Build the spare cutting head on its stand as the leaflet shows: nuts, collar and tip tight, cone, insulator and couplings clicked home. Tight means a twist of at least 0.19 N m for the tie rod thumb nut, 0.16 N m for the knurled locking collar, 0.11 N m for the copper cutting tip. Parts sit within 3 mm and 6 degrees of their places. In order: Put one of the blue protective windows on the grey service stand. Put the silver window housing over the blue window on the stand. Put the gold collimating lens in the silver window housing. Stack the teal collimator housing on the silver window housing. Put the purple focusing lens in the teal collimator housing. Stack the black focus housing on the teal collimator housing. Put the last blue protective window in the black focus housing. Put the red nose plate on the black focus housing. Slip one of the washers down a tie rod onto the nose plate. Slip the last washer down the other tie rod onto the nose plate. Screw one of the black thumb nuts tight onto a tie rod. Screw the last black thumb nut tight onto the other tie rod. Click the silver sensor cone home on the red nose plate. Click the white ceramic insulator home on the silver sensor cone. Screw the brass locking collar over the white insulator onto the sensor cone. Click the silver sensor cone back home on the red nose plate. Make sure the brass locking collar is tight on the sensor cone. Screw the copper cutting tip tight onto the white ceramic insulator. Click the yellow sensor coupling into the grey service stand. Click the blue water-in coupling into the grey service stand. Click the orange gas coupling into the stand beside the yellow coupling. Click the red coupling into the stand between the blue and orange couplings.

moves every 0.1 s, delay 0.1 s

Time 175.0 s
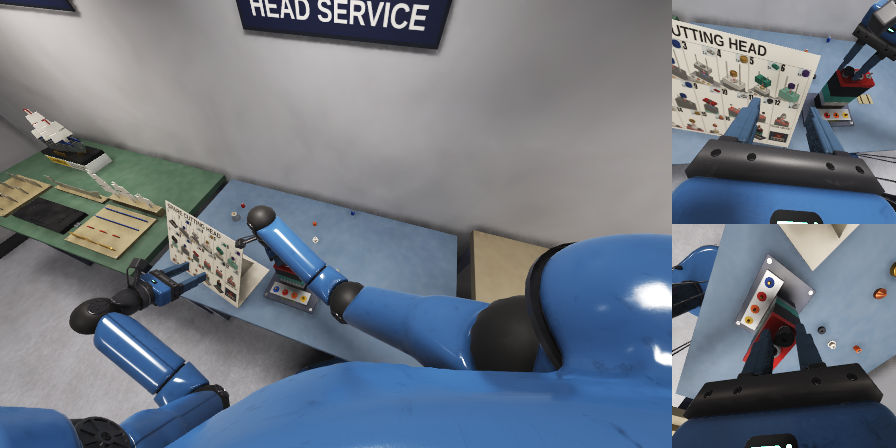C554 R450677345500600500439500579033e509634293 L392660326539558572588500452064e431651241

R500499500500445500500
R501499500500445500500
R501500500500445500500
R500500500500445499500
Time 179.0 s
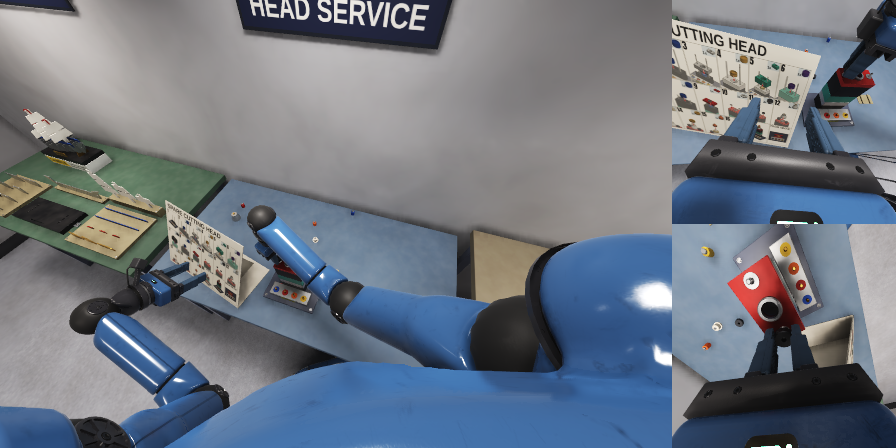C554 R450678345500600500424500435022e509634293 L392660326539558572588500452064e431651241

R500500499500555500500
R500500499500555500500
R500500499500555500500
R500500499500555500500
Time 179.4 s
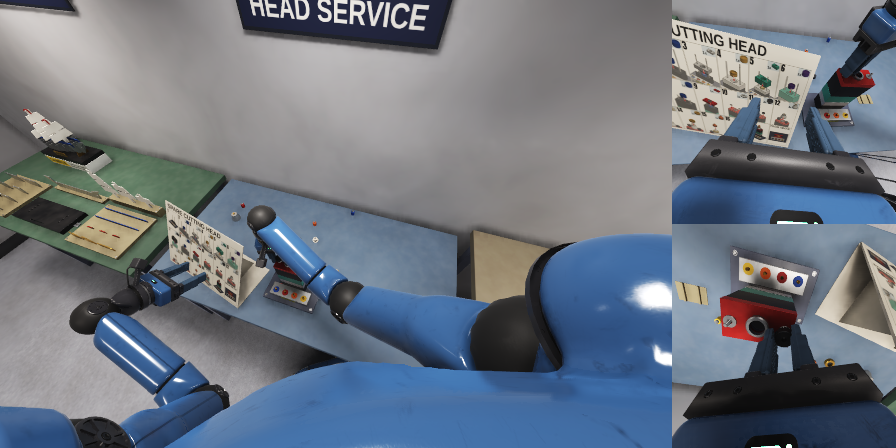C554 R450678345500600500401500513022e509634293 L392660326539558572588500452064e431651241

R500500499500555500500
R500500499500555500500
R500500499500555500500
R500500499500555500500
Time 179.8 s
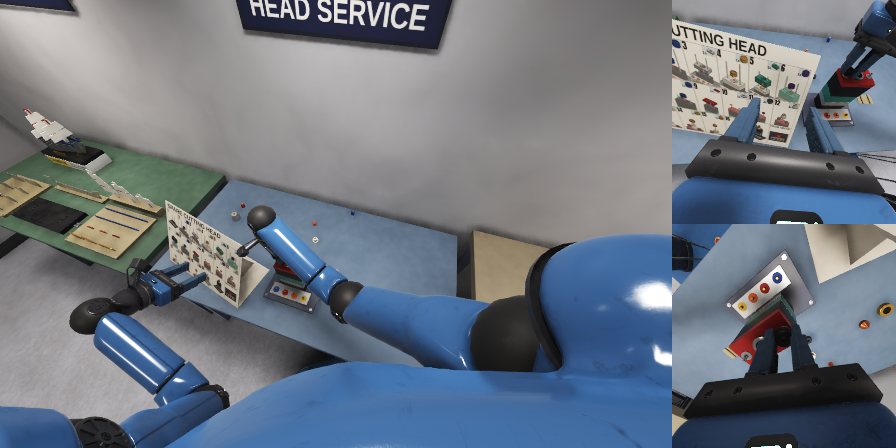C554 R450678345500600500444500583022e509634293 L392660326539558572588500452064e431651241

R500500499500555500500
R500500499500555500500
R500500499500551500500
R500500499500531500500
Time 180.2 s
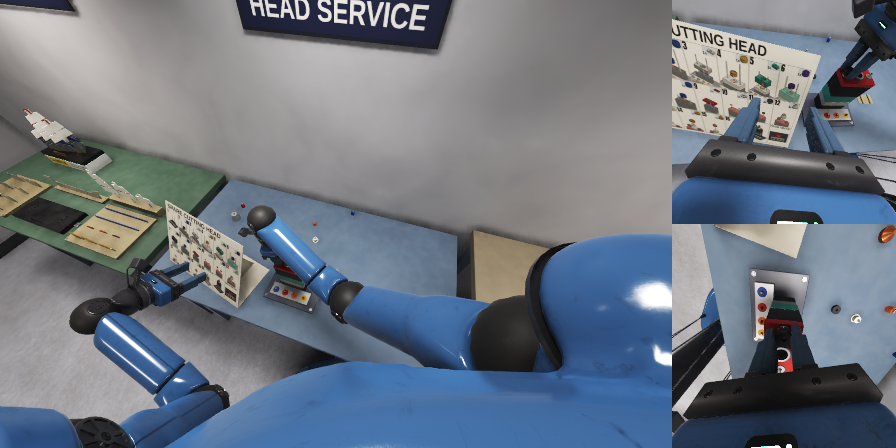C554 R450678345500600500524500597022e509634293 L392660326539558572588500452064e431651241

hold
hold
R500500499500500500500
hold
R500500499500500500511
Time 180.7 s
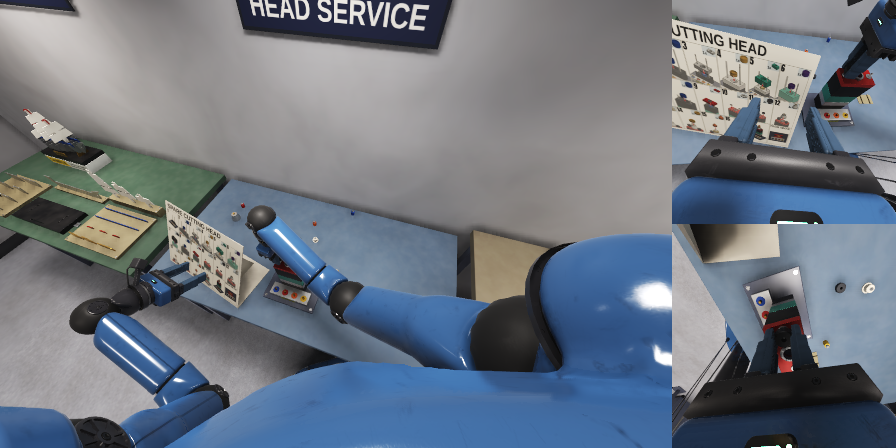C554 R450678345500600500542500591022e509634293 L392660326539558572588500452064e431651241

hold
hold
hold
hold
hold
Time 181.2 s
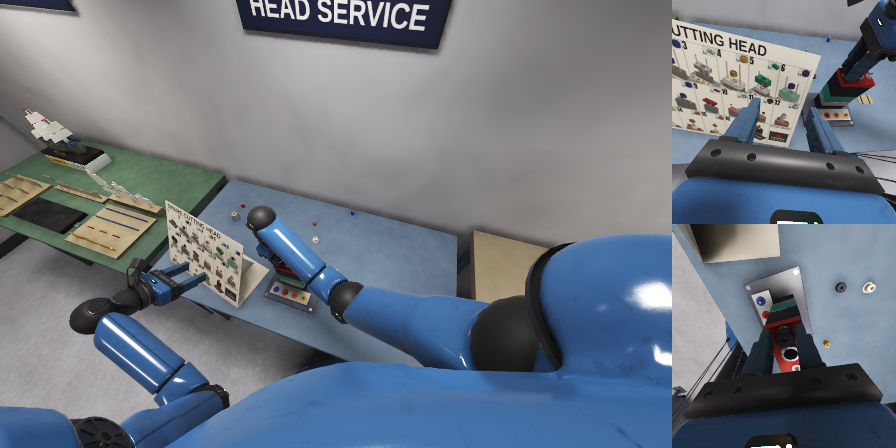C554 R450678345500600500542500591033e509634293 L392660326539558572588500452064e431651241

R500499500500496500500
R500499500500476500500
R500500500500455500500
R500500500500447500500
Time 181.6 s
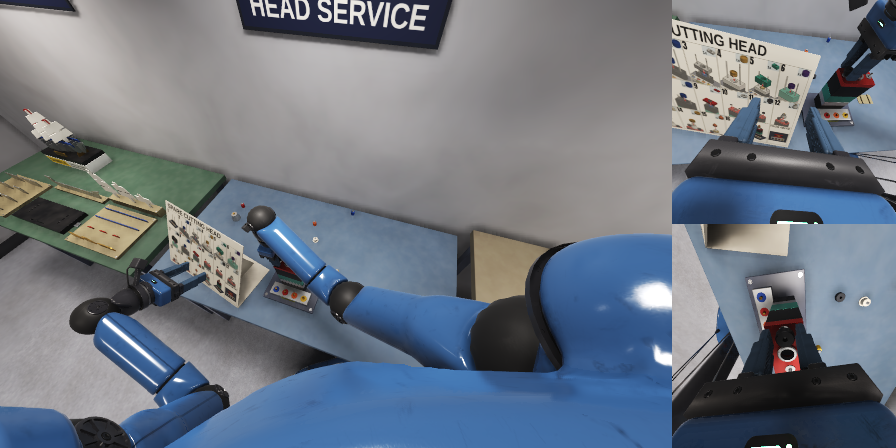C554 R450678345500600500507500600033e509634293 L392660326539558572588500452064e431651241

R500500500500446500500
R500499500500445500500
R500499500500445500500
R500500500500445500500
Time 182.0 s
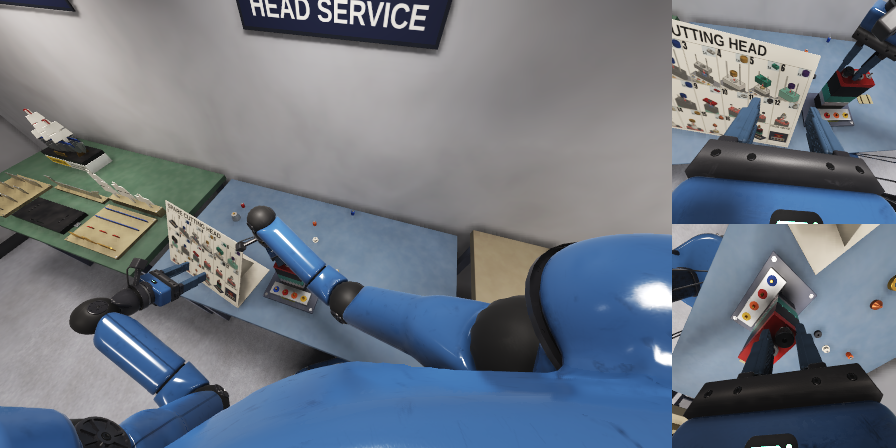C554 R450678345500600500430500572033e509634293 L392660326539558572588500452064e431651241

R501500500500445500500
R501500500500445500500
R500500500500445500500
R500500500500445500500
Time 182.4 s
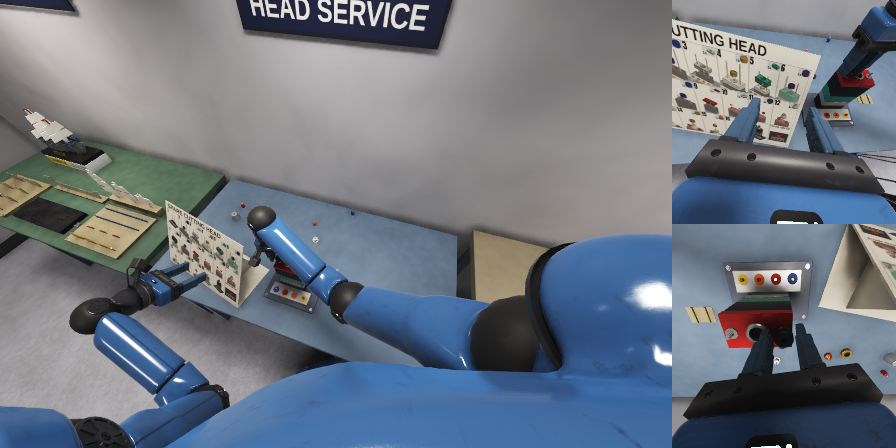C554 R450678345500600500400500495033e509634293 L392660326539558572588500452064e431651241

R500499500500445500500
R500499500500445499500
R500500500500445499500
R500500499500446500500
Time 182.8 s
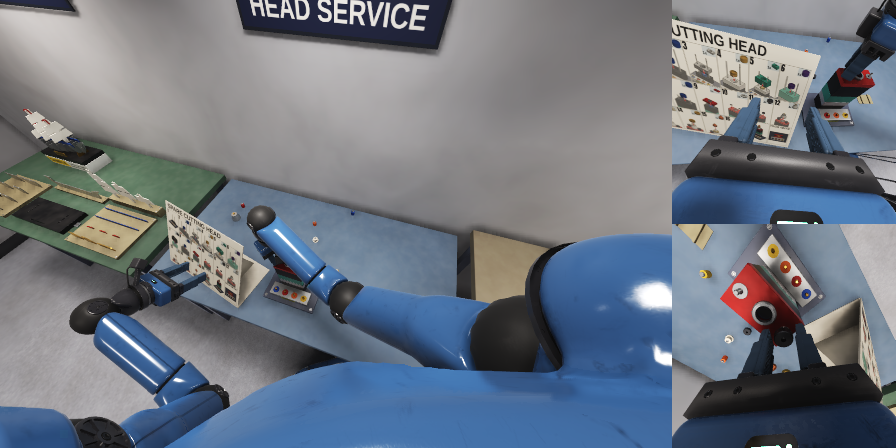C554 R450678345500600500438500422033e509634293 L392660326539558572588500452064e431651241

R500499500500446500500
R501499500500445500500
R500500500500445500500
R500500500500445500500
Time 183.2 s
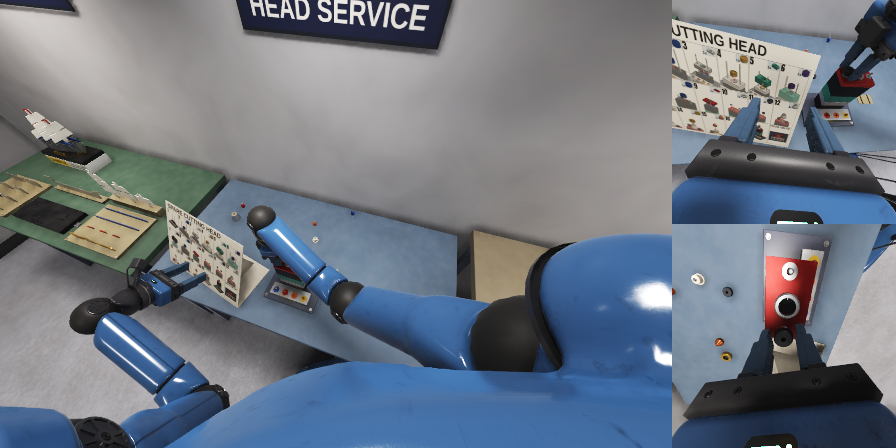C554 R450678345500600500516500401033e509634293 L392660326539558572588500452064e431651241

R500500500500445500500
R500500500500445500500
R500500499500445500500
R500499499500445500500
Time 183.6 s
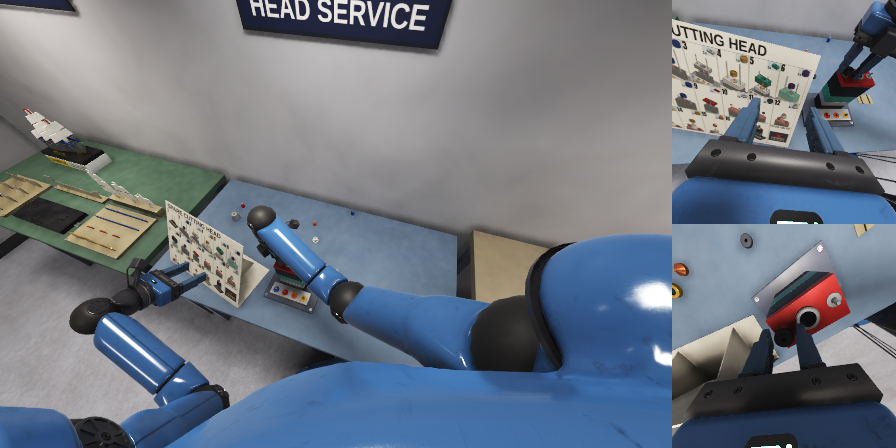C554 R450678345500600500585500447033e509634293 L392660326539558572588500452064e431651241

R501499500500445500500
R500500500500446500500
R500500500500449500467
R500500500500468500500
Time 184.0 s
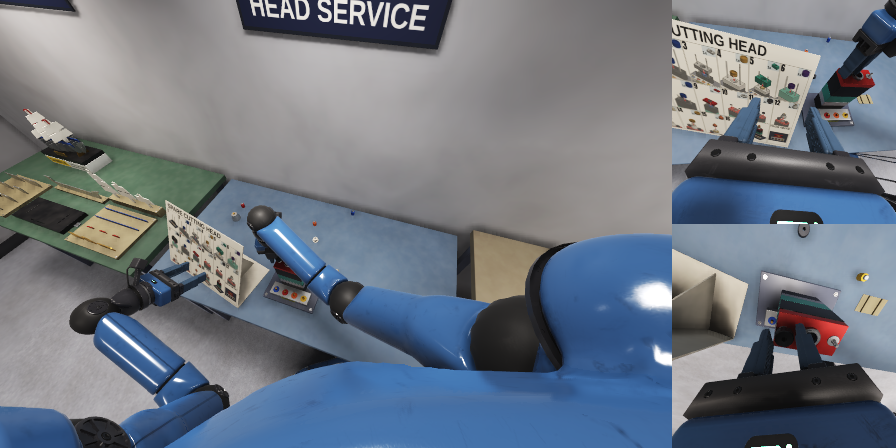C554 R450678345500600500596500526033e509634293 L392660326539558572588500452064e431651241

hold
hold
hold
hold
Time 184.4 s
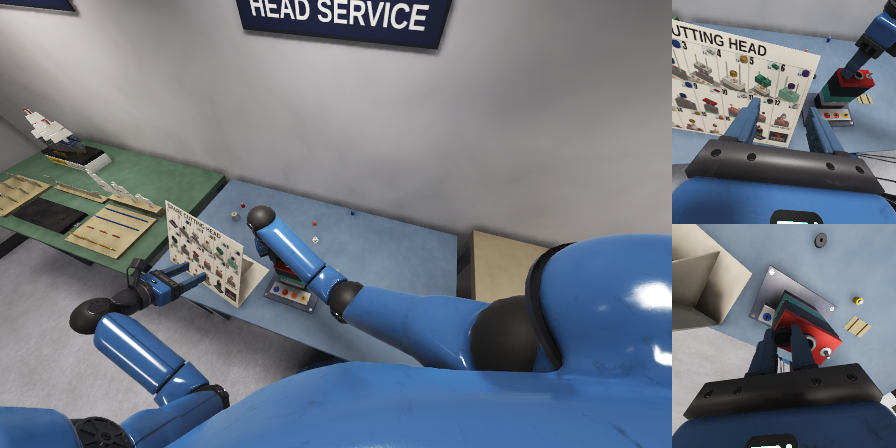C554 R450678345500600500594500535022e509634293 L392660326539558572588500452064e431651241

R500499500500504500500
R500499500500523500500
R500499500500544500500
R500499500500553500500
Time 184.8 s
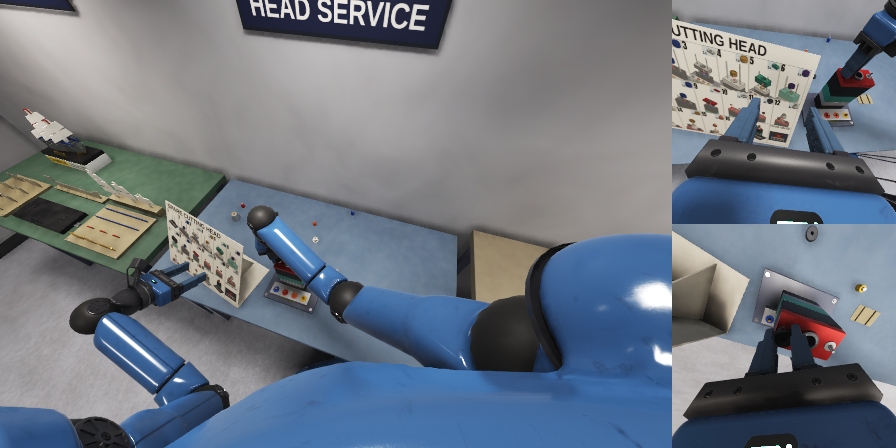C554 R450678345500600500600500500022e509634293 L392660326539558572588500452064e431651241

R500499500500555500500
R500499500501555500500
R500499499501555500500
R500499499500555500500
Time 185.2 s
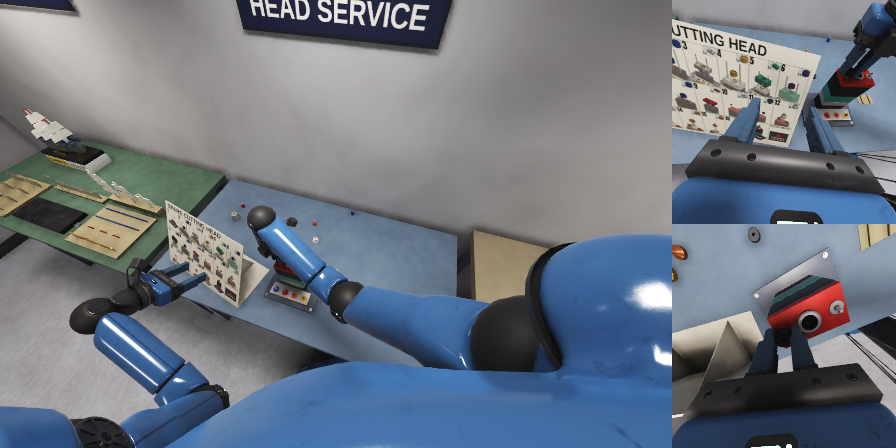C554 R450678345500600500567500425022e509634293 L392660326539558572588500452064e431651241

R500499499500555500500
R500499499500555500500
R500499499500555500500
R500499499500555500500
